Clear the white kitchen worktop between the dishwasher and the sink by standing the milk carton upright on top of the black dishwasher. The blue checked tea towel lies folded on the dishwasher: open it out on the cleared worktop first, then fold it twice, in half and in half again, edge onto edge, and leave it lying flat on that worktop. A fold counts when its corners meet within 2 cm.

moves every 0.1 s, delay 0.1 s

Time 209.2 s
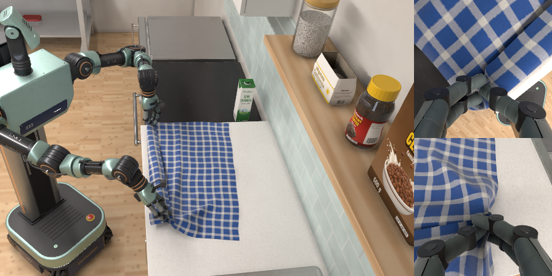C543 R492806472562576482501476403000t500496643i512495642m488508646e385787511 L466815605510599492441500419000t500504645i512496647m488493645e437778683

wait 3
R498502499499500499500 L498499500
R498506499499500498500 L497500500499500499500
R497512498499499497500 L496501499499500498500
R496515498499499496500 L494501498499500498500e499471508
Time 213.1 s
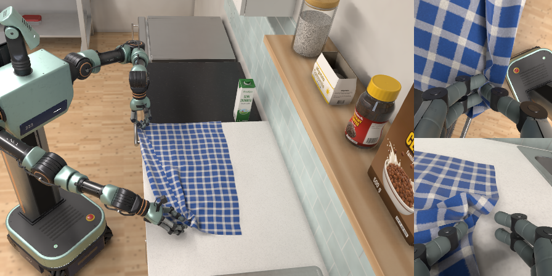C543 R506817470587548498509479403034t500472645i512523646m488523646e382791504 L454816601506599488410500457000t500507645i512494646m488493645e437773685

R498500500503499500500t500492501i500505500m500505500 Lt500507501i500493501m500494501
R498501500502499501500 L498499501t500508500i500492500m500492500
R498500500501500501500t500495501i500503500m500503500 L497499501t500503500i500497500m500496500
R498500500501500500500i500502500 Lt500505500i500495500m500494500e500503499
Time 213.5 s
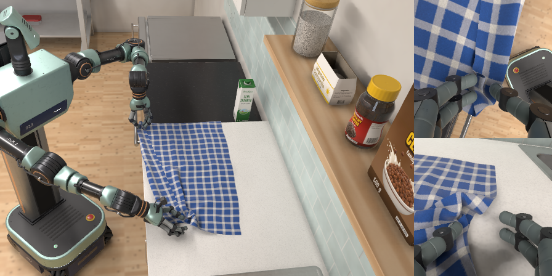C543 R506817470587549500510483402045t500466645i512528646m488528646e382789503 L454816602506599488410500456016t500517646i512484647m488485647e437770686

R498501500501500500500t500498501 Le500506499
R498501500501500500500 L498499501t500504500i500496500m500496500e499503499
R498500501t500500501 Lt500502500e499493500
R497496500t500501500
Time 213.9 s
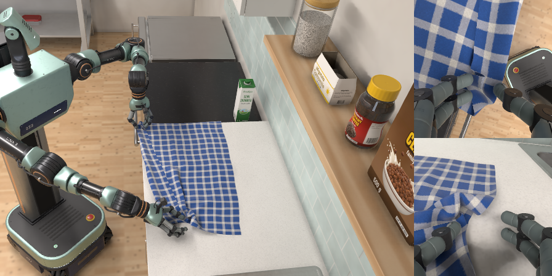C543 R506818470587549501509485402049t500464646i512530646m488530646e382789502 L453816602506599488410500456026t500522646i512480647m488479647e437769686

R496492500t500502500 L498498501t500504500i500496500m500496500
R495484500500500500500t500502500 L500495500500500499500t500508500i500492500m500493500e501504500
R494478501500499500500t500503499 L503490499499500497500t500503500i500496500m500497500e501507499
R490479501500497500500 L506483499498500496500t500509500i500490500m500490500e501500498
